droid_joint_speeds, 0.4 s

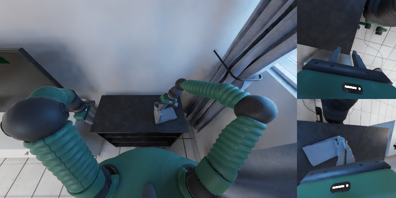R joints 42 45 59 103 -16 53 5, 473 -83 936, -10 41 -91, -21 88 42, 5. L joints 9 20 -25 114 11 48 51, 393 392 943, 0 0 -100, -100 -2 0, 44. Torso joints 608. Base. Head 0 54. Camera 106 0 1585, 58 0 -81, 0 -100 0

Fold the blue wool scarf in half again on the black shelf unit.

[-0.95, -0.31, -0.37, 0.03, -0.31, -0.11, 0.85, 1.00, 0.00, 0.00, 0.00, 0.00, 0.00, 0.00, 0.00, 0.60, 0.000, 0.000, 0.000, 0.000, 0.00, 0.00]
